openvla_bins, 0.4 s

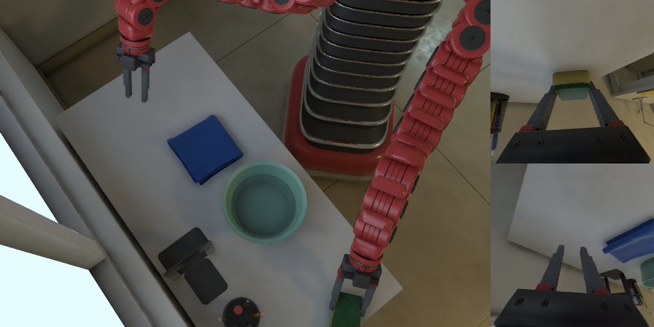R -274 -174 1186, -15 70 70, 95 30 -9, 32. L 239 336 1096, -15 87 47, 98 20 -6, 58. Camera 1169, 0 -31 -95

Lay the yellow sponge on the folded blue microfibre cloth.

128 128 128 128 128 128 102 128 128 128 126 128 128 168
